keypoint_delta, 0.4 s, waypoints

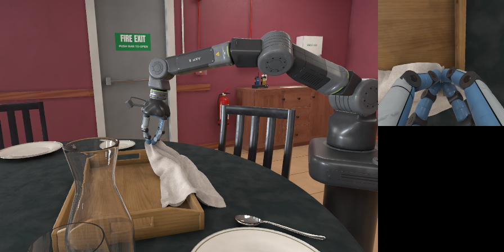R -139 241 913, -20 98 -5, 54 15 83, 6, tips 0 -9 148, 9 0 147, 0 13 148, -9 0 148. Camera 347, 0 21 98, 100 2 0

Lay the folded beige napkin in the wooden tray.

R422550457414453488398460479t500524484i468500476m500467476r534500475
